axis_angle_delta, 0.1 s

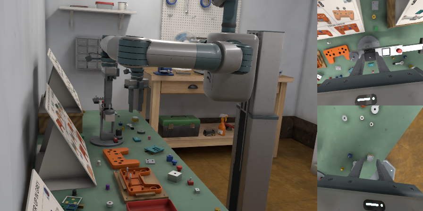R 450 -245 73, 0 0 -100, -82 -58 0, 49. L 578 71 171, 0 0 -100, 22 -98 0, 39. Base. Camera 478 1505 503, -8 -97 -22, -100 7 6

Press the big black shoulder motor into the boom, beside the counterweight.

right position: 0.0 0.0 0.0
left position: -0.1 0.0 -0.2; rotation: -0.10 0.99 0.00 0.6; gripper: 0.0
base: 0.0 0.0 0.0
